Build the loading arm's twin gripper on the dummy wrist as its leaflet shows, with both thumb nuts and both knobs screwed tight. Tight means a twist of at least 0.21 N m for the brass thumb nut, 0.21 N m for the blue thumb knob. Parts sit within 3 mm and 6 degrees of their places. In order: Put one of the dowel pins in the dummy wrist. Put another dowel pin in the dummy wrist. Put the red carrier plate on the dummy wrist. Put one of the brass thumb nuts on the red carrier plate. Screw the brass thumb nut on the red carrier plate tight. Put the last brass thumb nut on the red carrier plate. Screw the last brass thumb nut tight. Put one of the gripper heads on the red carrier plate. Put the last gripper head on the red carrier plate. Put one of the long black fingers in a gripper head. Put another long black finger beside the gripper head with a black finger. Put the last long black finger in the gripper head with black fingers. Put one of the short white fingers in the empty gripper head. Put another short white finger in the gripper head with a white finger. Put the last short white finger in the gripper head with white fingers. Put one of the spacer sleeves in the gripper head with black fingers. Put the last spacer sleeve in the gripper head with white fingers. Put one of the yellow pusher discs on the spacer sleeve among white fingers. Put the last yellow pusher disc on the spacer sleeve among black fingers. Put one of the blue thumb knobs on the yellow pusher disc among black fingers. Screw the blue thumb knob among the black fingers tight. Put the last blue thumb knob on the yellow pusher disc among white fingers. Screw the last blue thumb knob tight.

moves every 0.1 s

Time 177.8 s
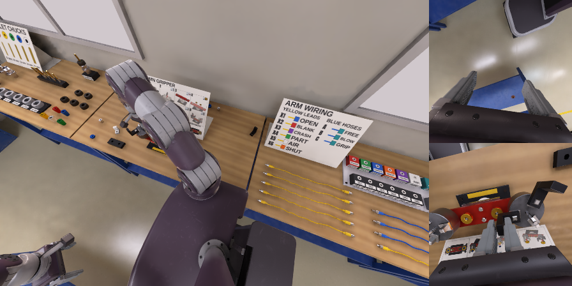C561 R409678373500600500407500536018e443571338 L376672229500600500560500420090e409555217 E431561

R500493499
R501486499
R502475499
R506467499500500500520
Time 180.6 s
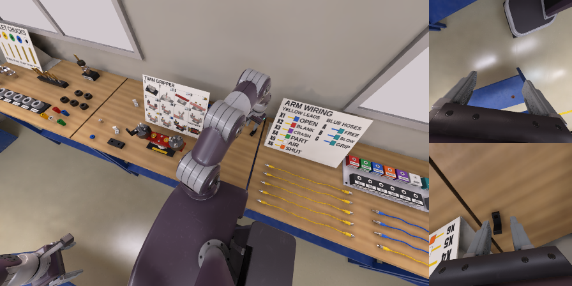C561 R556695388498600499424499565038e528584349 L375672229500600500560500420090e408555217 E431561

R520520501
R508512500
R502505500
hold
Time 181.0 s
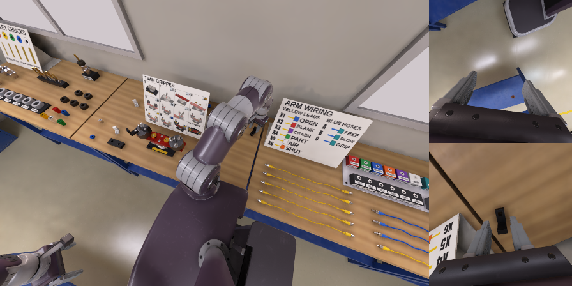C561 R560699388500600500425500566038e532591350 L375672229500600500560500420090e408555217 E431561

R500499499
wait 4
R499499499
hold
hold
hold
R500503500
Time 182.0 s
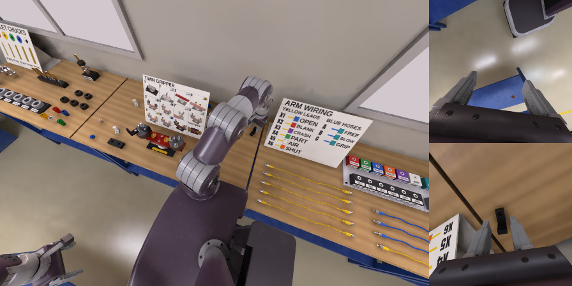C561 R559699388500600500425500566038e532591350 L375672229500600500560500420090e408555217 E431561

R501507501
R501515501
R500521500
R500524499
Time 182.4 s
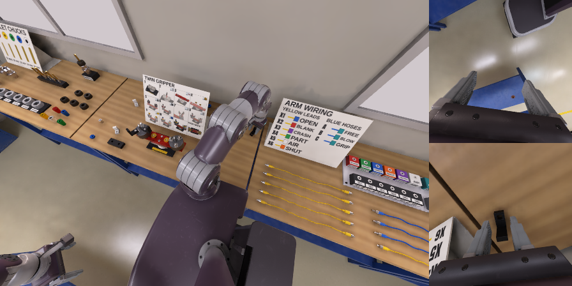C561 R560707389500600500425500566038e532597351 L375672229500600500560500420090e408555217 E431561

R499523499
R499517498
R499510498
R500504499
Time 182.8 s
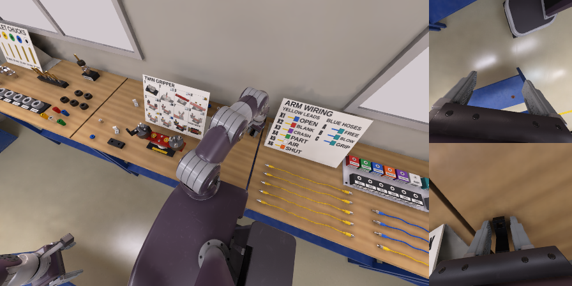C561 R560714389500600500425500566038e533604352 L375672229500600500560500420090e408555217 E431561

hold
hold
R499499499500500500462
hold
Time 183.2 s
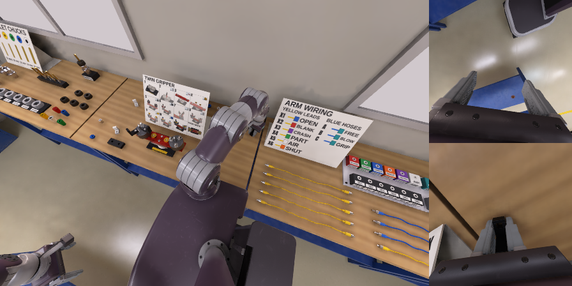C561 R560714389500600500425500566022e533604352 L375672229500600500560500420090e408555217 E431561

hold
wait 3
R500494499
R498487499
R490475499501499500500
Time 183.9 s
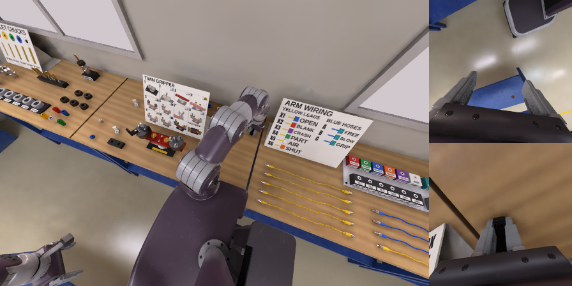C561 R559712389500600500425500566022e532602351 L375672229500600500560500420090e408555217 E431561

R478465499500497500500
R462457499500494500500
R447454498499492500500
R437454497499490501500
